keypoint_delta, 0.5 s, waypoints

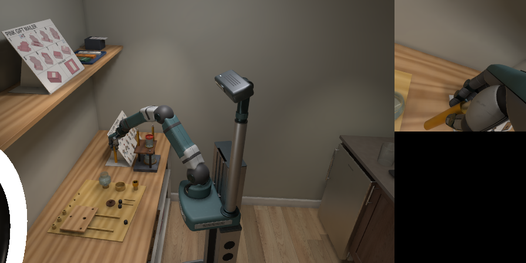R -484 987 1593, 0 100 0, -78 0 63, 9, tips 16 33 124, 23 58 125, 6 57 125. Base. Camera 1252, 2 47 88, 100 -4 0

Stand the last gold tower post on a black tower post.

R653473613490499501512499498t501516495i499492497m499492496
